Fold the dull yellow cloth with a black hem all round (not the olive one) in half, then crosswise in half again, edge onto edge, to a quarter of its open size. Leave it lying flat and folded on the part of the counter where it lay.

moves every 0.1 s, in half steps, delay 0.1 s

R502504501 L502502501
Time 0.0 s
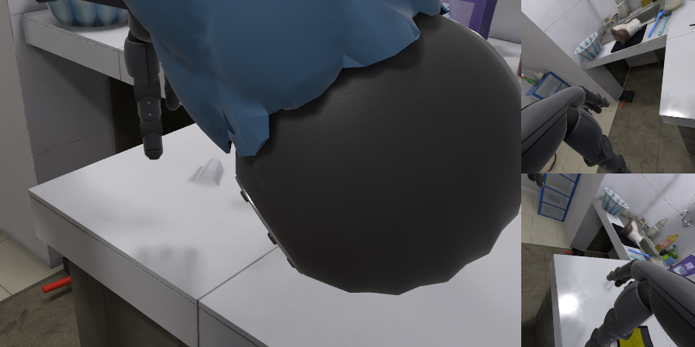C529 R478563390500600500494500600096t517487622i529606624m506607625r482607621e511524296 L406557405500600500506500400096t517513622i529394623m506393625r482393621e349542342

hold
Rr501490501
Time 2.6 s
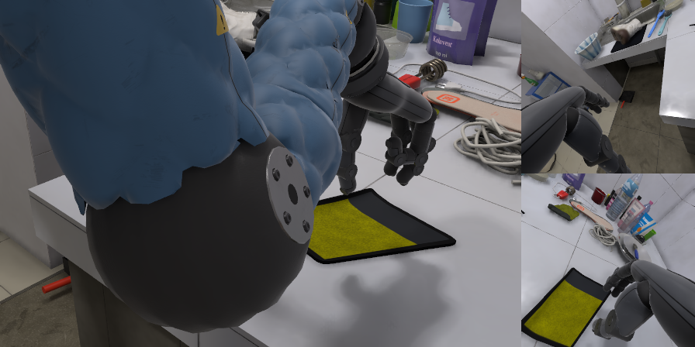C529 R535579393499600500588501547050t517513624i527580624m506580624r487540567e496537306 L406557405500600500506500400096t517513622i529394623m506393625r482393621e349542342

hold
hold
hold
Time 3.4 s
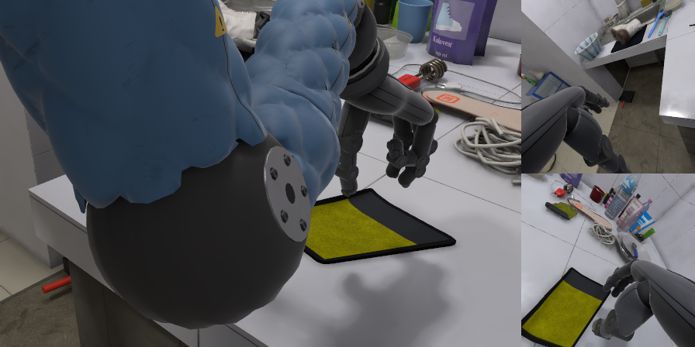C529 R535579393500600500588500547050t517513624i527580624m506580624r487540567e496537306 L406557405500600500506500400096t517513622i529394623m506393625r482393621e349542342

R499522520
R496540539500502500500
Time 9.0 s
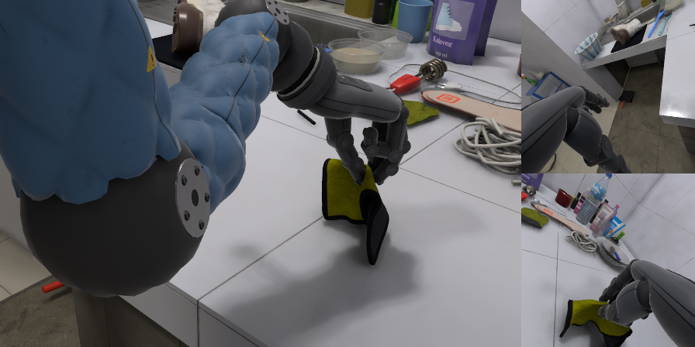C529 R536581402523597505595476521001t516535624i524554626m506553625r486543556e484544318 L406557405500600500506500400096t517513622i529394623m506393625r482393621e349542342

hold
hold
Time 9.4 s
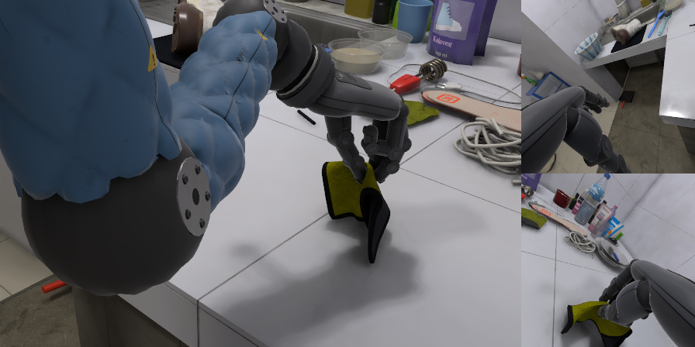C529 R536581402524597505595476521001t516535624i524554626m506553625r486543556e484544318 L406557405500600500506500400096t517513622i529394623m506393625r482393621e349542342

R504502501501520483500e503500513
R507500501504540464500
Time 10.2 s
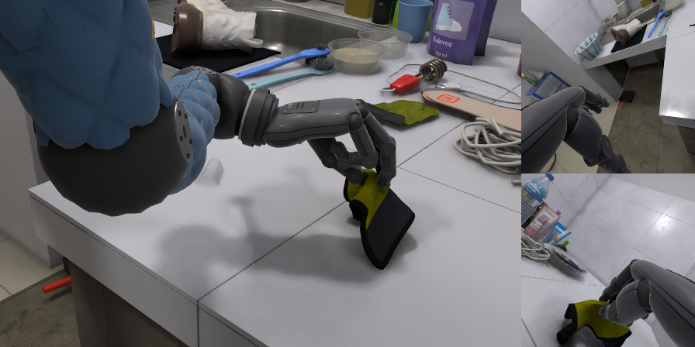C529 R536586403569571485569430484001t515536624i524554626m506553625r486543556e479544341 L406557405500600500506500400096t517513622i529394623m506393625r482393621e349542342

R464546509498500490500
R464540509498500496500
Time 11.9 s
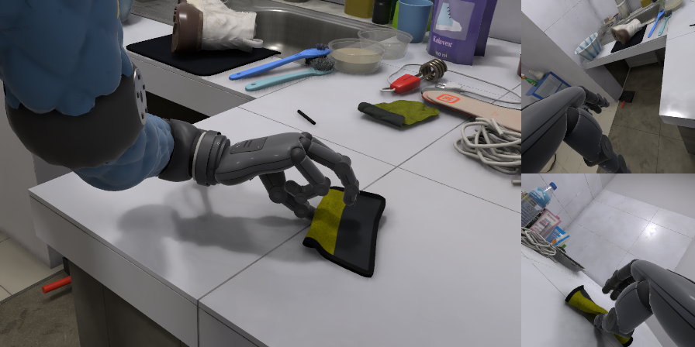C529 R526595405572567484565426485043t517519624i526578626m506580625r487540566e471543349 L406557405500600500506500400096t517513622i529394623m506393625r482393621e349542342

R499504502500500503500t500487499
R495504503500500503500t500487500m500501500
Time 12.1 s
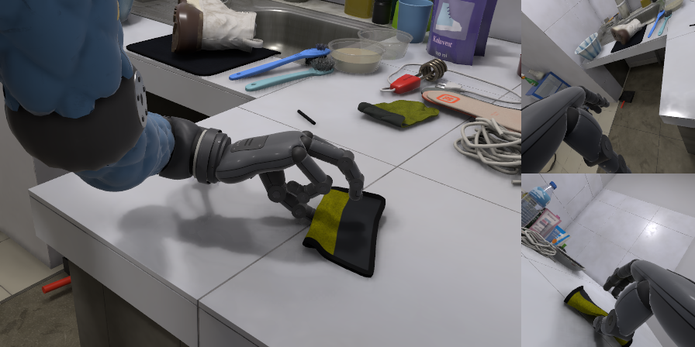C529 R526594405572568484566427485050t517516623i527583625m506582625r487540567e472543348 L406557405500600500506500400096t517513622i529394623m506393625r482393621e349542342

R490502502499500504500t500488500
R479500506501500506500t500488500
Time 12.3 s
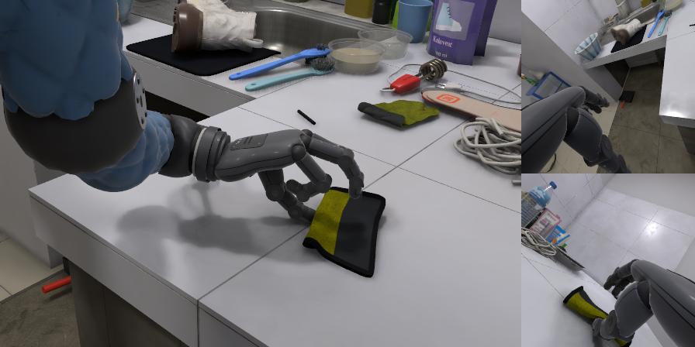C529 R525594405571569484567427485053t517513623i527583625m506583625r487540567e471543348 L406557405500600500506500400096t517513622i529394623m506393625r482393621e349542342

R467496509501500508500t499490500
R464482509503500515500
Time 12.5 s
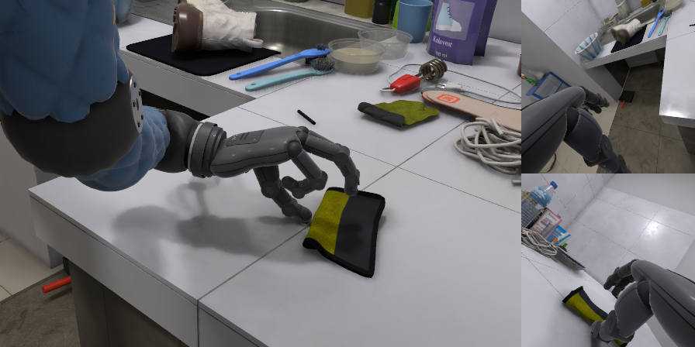C529 R523593405570570484568428484057t517510623i527583625m506583625r487540567e471543347 L406557405500600500506500400096t517513622i529394623m506393625r482393621e349542342

R471466507505500525500
R492452504507496535500t500504501
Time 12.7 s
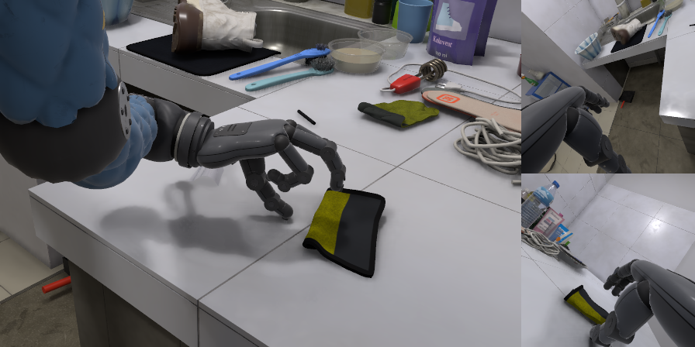C529 R518590406564575486573434483064t517503623i527583625m506583625r487540567e468545343 L406557405500600500506500400096t517513622i529394623m506393625r482393621e349542342

R508446499507490542500t500507501
R519454495504476539500t500507500
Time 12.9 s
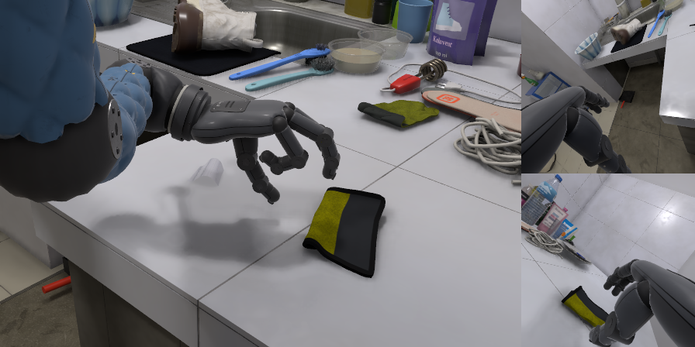C529 R517585406553584489583446483062t517505623i527583625m506583625r487540567e469546337 L406557405500600500506500400096t517513622i529394623m506393625r482393621e349542342

R526470493499460533500e564498426
R530484492497450526500t500502500e586488421
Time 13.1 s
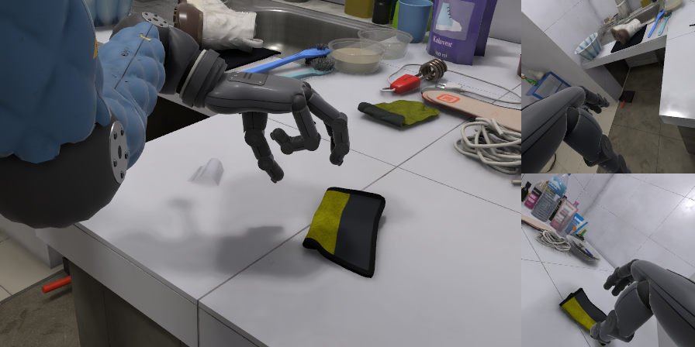C529 R519580406540591495591459493057t517509624i527583625m506583625r487540567e476546329 L406557405500600500506500400096t517513622i529394623m506393625r482393621e349542342

R530492492495446522500e567484423
R528498492493446518500
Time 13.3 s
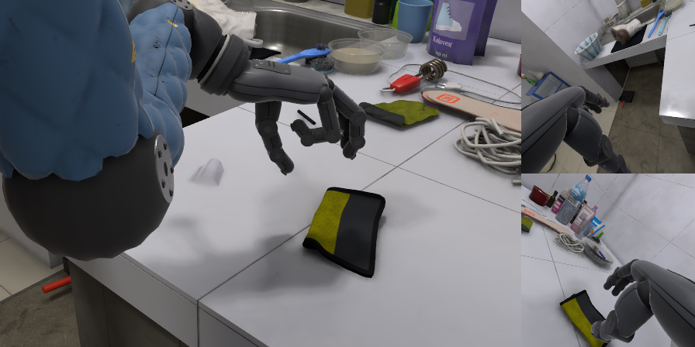C529 R522578405532595501594468512056t517510623i527583625m506583625r487540567e484544321 L407557405500600500506500400096t517513622i529394623m506393625r482393621e349542342

R528500492490446515500
R528504492490444512500
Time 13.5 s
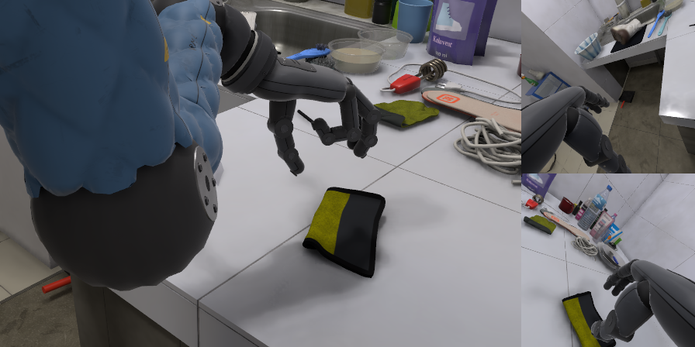C529 R524578404526597504591474533056t517510624i527583625m506583625r487540567e491541314 L406557405500600500506500400096t517513622i529394623m506393625r482393621e349542342

R529504493490444512500
R529506493488444511500e590442455
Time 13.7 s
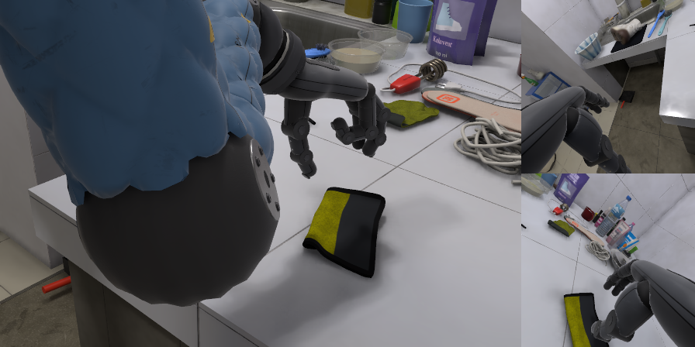C529 R527578403520598505583480553056t517510624i527583625m506583625r487540567e500536307 L406557405500600500506500400096t517513622i529394623m506393625r482393621e349542342

R526506493488444508500e593430463
R526506493486444507500
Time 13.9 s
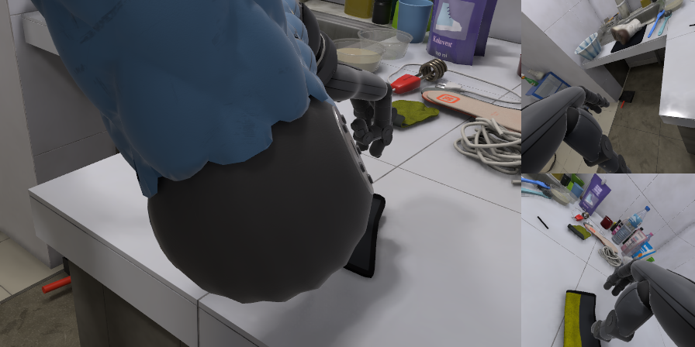C529 R530578402516599504570486570056t517510624i527583625m506583625r487540567e510528303 L406557405500600500506500400096t517513622i529394623m506393625r482393621e349542342

R528506495485444506500
R528508492485444503500
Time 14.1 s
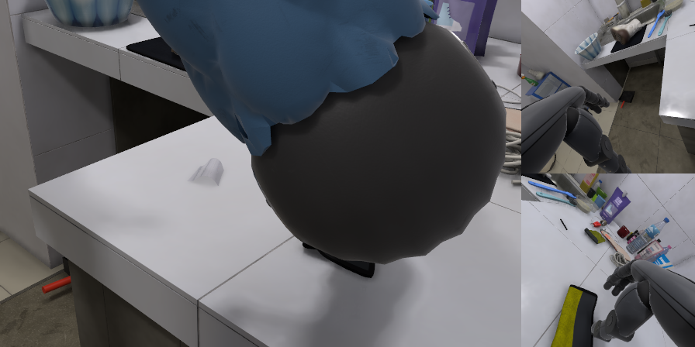C529 R533578401514599502553491584056t517510624i527583625m506583625r487540567e520519302 L406557405500600500506500400096t517513622i529394623m506393625r482393621e349542342

R526508493485444503500
R518506497490462502500
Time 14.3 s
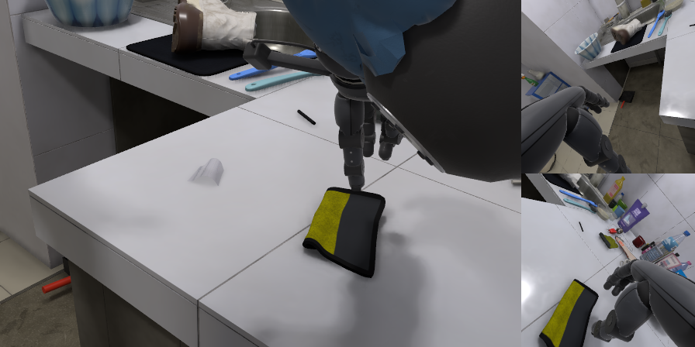C529 R535579400513599499533497594056t517510624i527583625m506583625r487540567e529509303 L406557405500600500506500400096t517513622i529394623m506393625r482393621e349542342

R507504501496486502500
R502504501499498502500
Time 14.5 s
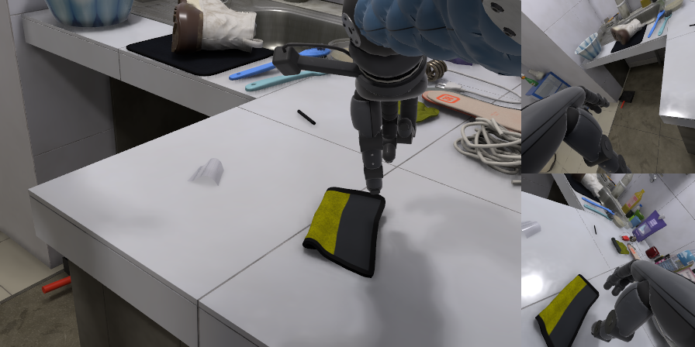C529 R537579399513599497522500598056t517510624i527583625m506583625r487540567e531505305 L407557405500600500506500400096t517513622i529394623m506393625r482393621e348542342

hold
hold
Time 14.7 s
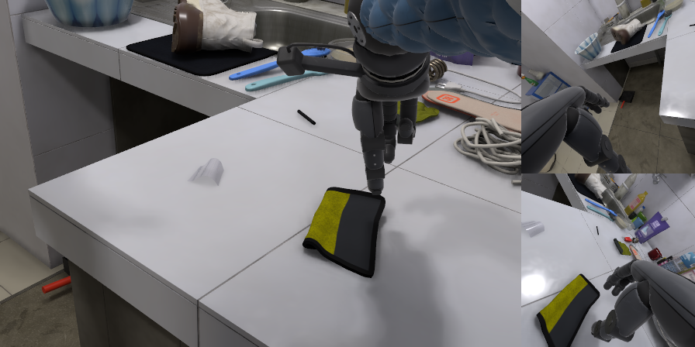C529 R537579399512599497522500598056t517510624i527583625m506583625r487540567e532505305 L406557405500600500506500400096t517513622i529394623m506393625r482393621e348542342

R494522508502506507500
R483546517503514515500
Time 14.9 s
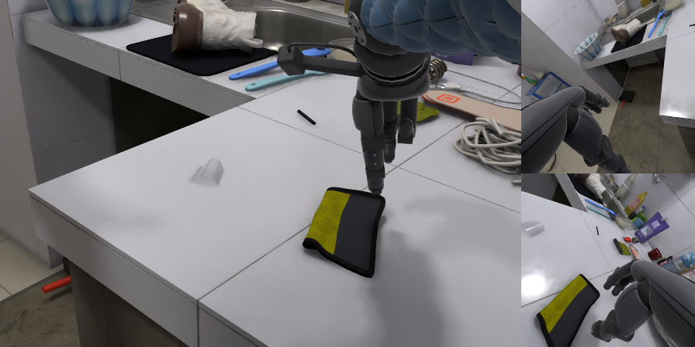C529 R537579399512599498522500597056t517510624i527583625m506583625r487540567e531506305 L406557405500600500506500400096t517513622i529394623m506393625r482393621e348542342

R481562520504514517500
R483564517504512514500
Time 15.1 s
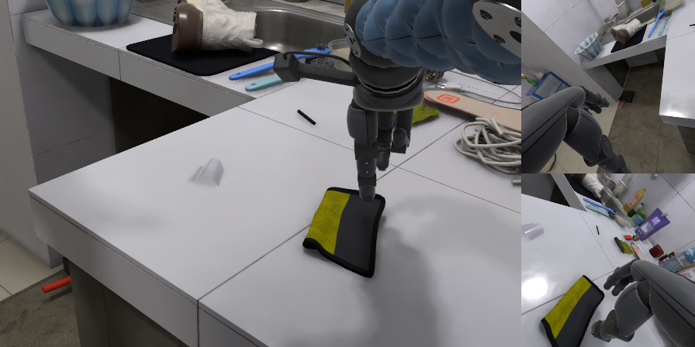C529 R534585401505600498528500596056t517510624i527583625m506583625r487540567e528512307 L406557405500600500507500400096t517513622i529394623m506393625r482393621e349542342

R490558509
R496548505500502503500
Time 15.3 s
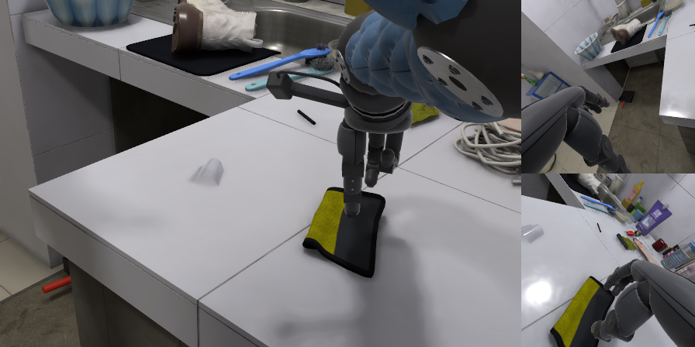C529 R532592403500600500532500595056t517510624i527583625m506583625r487540567e525516309 L406557405500600500506500400096t517513622i529394623m506393625r482393621e349542342

R502538504
R502530501
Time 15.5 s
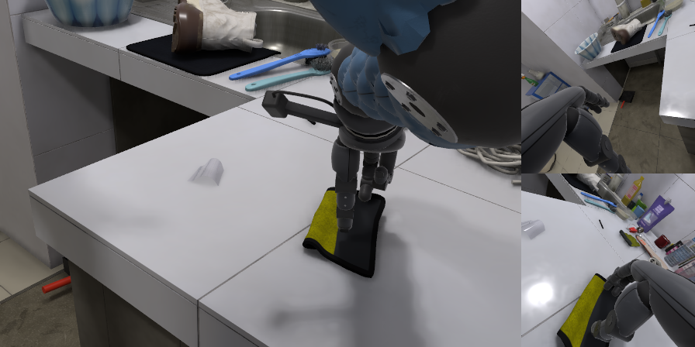C529 R532596403500600500532501595056t517510624i527583625m506583625r487540567e524518310 L406557405500600500506500400096t517513622i529394623m506393625r482393621e349542342

R502520501
hold
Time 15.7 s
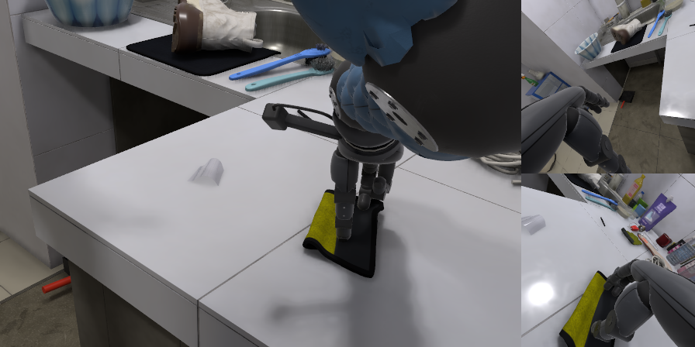C529 R532598403500600500532500595056t517510624i527583625m506583624r487540567e523519310 L406557405500600500506500400096t517513622i529394623m506393625r482393621e349542342

hold
R501512498499500502500t500501500i500499500m500500501
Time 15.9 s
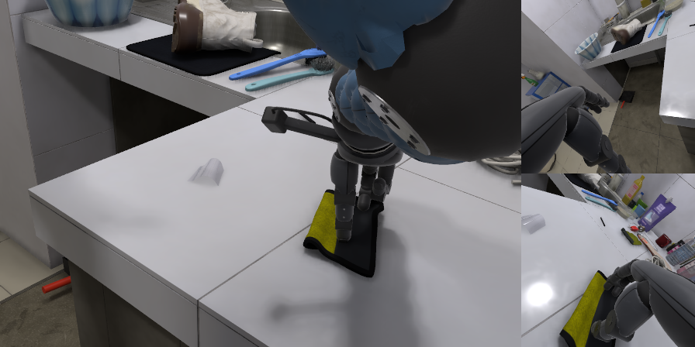C529 R532598404501600501532499595056t517510624i527583625m506582624r487540567e523519310 L406557405500600500506500400096t517513622i529394623m506393625r482393621e349542342

Rt500505500i500495500m500496501
R501510498m500496501
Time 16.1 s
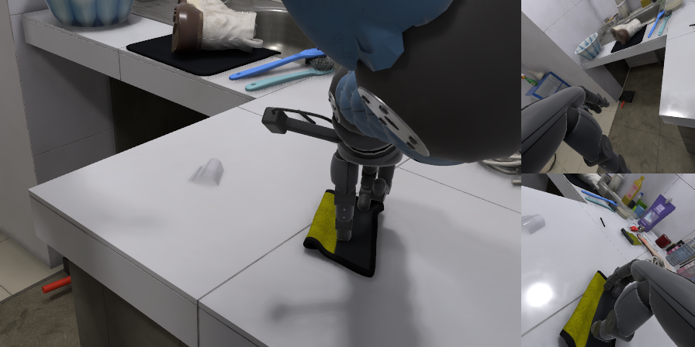C529 R532598404500600501532499595054t517511624i527582625m506582624r487540567e523519310 L406557405500600500506500400096t517513622i529394623m506393625r482393621e349542342

R500508497i500495500m500495501
Rt500504500i500495500m500495500
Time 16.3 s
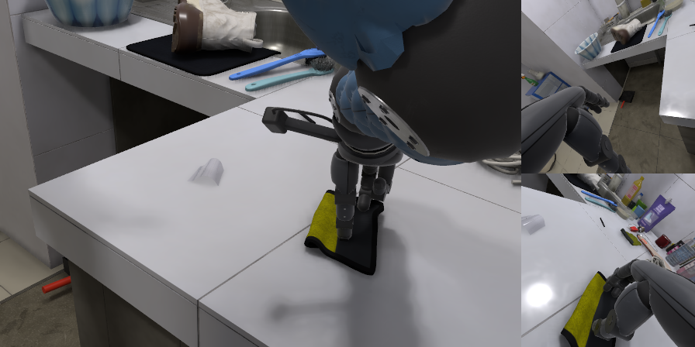C529 R532598404500600501532499595048t517514624i526578625m506579624r487540567e523519310 L406557405500600500506500400096t517513622i529394623m506393625r482393621e349542342

Rt500504500i500495500m500495500
Rt500504500i499495500m500495500
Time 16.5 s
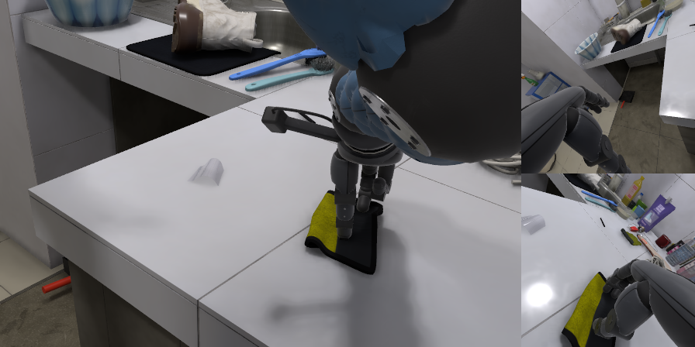C529 R532598404500600501532499595043t517516624i526575625m506576624r487540567e523519310 L406557405500600500506500400096t517513622i529394623m506393625r482393621e349542342

Rt500504500i499494500m500496500
Rt500504500i499494500m500496501
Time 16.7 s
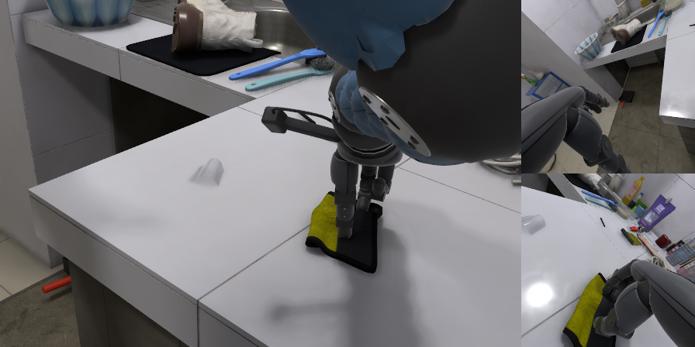C529 R532598404500600501532499595039t517518624i526572625m506574624r487540567e523519310 L406557405500600500506500400096t517513622i529394623m506393625r482393621e349542342

R501508498t500505500i499494500m500496501
Rt500505500i499494500m500496501
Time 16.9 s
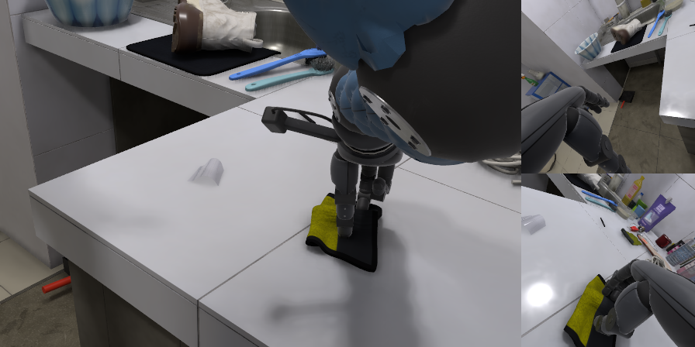C529 R532598404500600501532499595033t517520624i525568625m506572625r487540567e523519310 L406557405500600500506500400096t517513622i529394623m506393625r482393621e349542342

Rt500505500i499494500m500495500
Rt500505500i499494500m500495500
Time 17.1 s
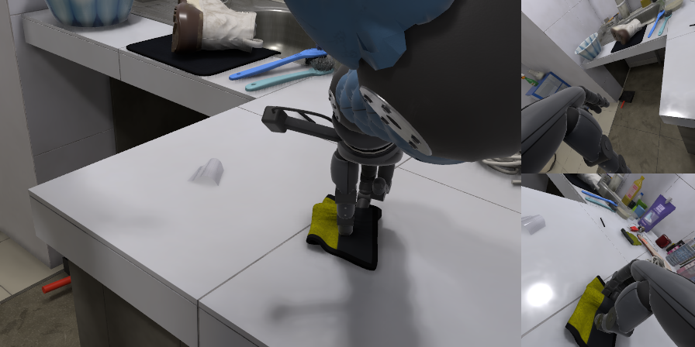C529 R532598404500600501532499595027t517523624i525565625m506569624r487540567e523519310 L406557405500600500506500400096t517513622i529394623m506393625r482393621e349542342

Rt500505500i499493500m500495500
Rt500506499i499493499m500496500
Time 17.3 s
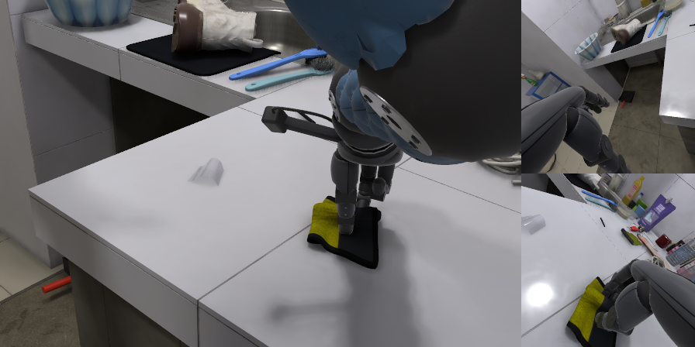C529 R532598403500600501532499595021t517526624i525561625m506565624r487540567e523519310 L406557405500600500506500400096t517513622i529394623m506393625r482393621e349542342

Rt500506499i499493499m500496500
Rt500505500i499493500m500496501
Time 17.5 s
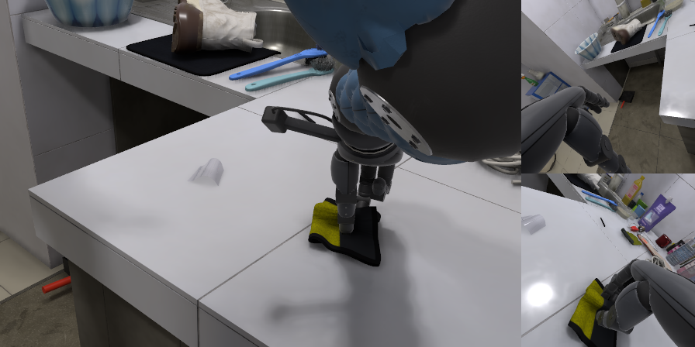C529 R532598403500600501532499595015t516529623i524557625m506563624r487540567e523519310 L406557405500600500506500400096t517513622i529394623m506393625r482393621e349542342

Rm500497501
R501510498t501505500i499492499m500496501
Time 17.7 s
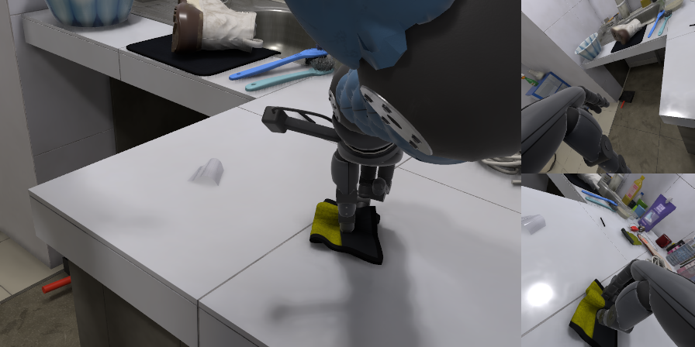C529 R532598404500600501532499595012t516529624i524555626m506560624r487540567e523519310 L406557405500600500506500400096t517513622i529394623m506393625r482393621e349542342

Rt501507499i499492498m500495500
R501510498t501503499i500494498m500495500
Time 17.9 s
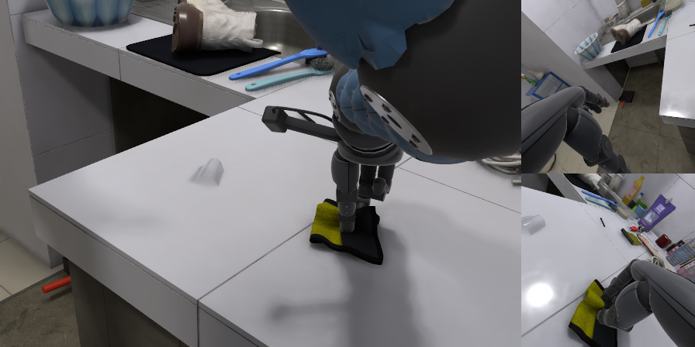C529 R532598404500600501532499595010t516529624i524554626m506558625r487540567e523519310 L406557405500600500506500400096t517513622i529394623m506393625r482393621e349542342

Ri500496499m500495500
Rm500495500
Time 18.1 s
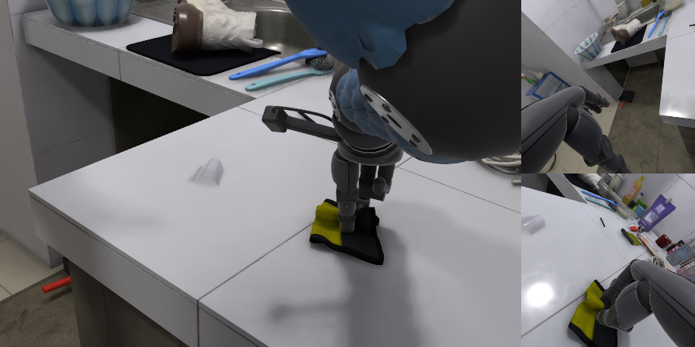C529 R532598404500600501532499595010t516527624i524551625m506555625r487540567e523519310 L406557405500600500506500400096t517513622i529394623m506393625r482393621e349542342

Rm500495500
Ri500497499m500499500
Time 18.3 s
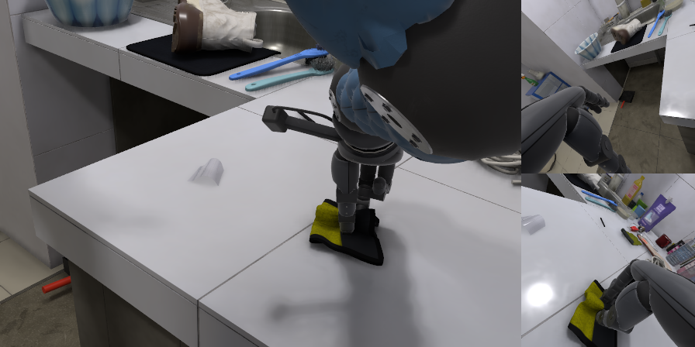C529 R532598404500600501532499595009t516527624i524552625m506553625r487540567e523519310 L406557405500600500506500400096t517513622i529394623m506393625r482393621e349542342

Rt501510498i500494498m500499499r500500499
Rt501514497i499492497m500497498r500500497
R501508498t502516496i499491497m500496498
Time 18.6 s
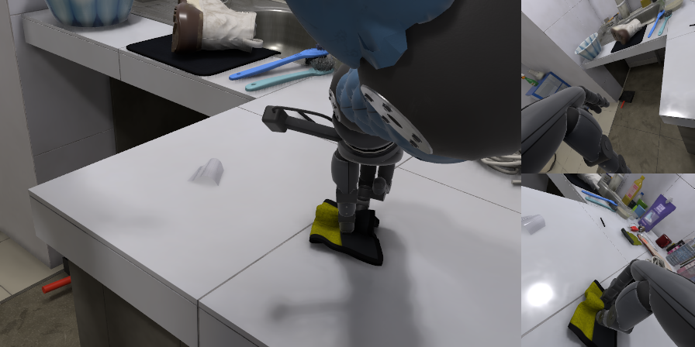C529 R532598404500600501532499595008t516528624i524552625m506553624r487540566e523519310 L406557405500600500506500400096t517513622i529394623m506393625r482393621e349542342

R501508498r500500497
Rr500500497
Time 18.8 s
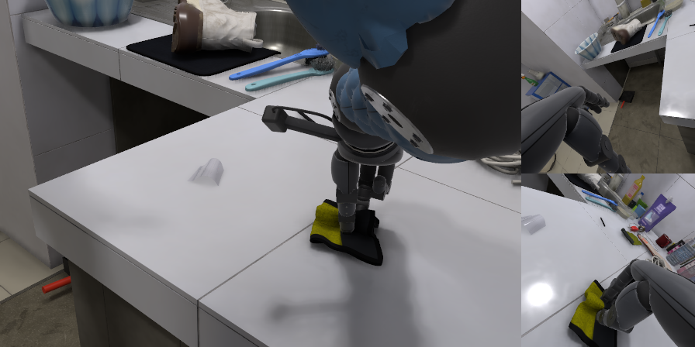C529 R532598404500600500532500595008t516528624i524552625m506553624r487540564e523519310 L406557405500600500506500400096t517513622i529394623m506393625r482393621e349542342

Rr500500497
Rr500500497
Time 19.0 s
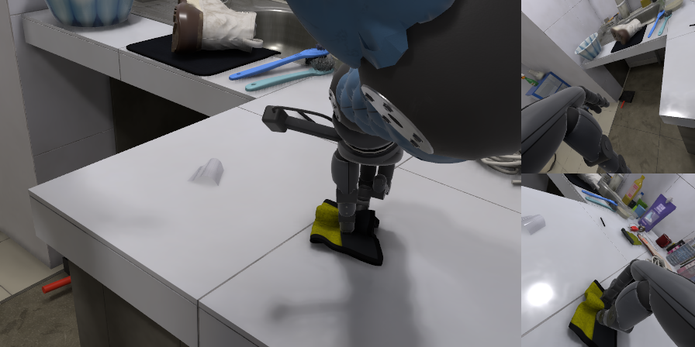C529 R532598404500600500532500595008t516528624i524552625m506553624r487540562e523519310 L406557405500600500506500400096t517513622i529394623m506393625r482393621e349542342

Rr500500497
R502504501
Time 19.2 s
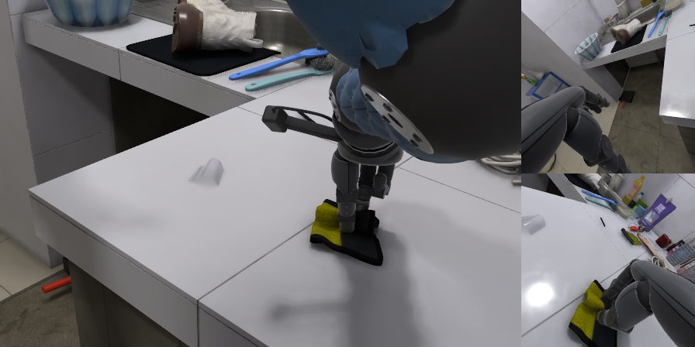C529 R532598404500600500532500595008t516528624i524552625m506553624r487540560e523519310 L406557405500600500506500400096t517513622i529394623m506393625r482393621e349542342

R503482500496500502500r500501498
R501454496492500504500m500496498r500501498
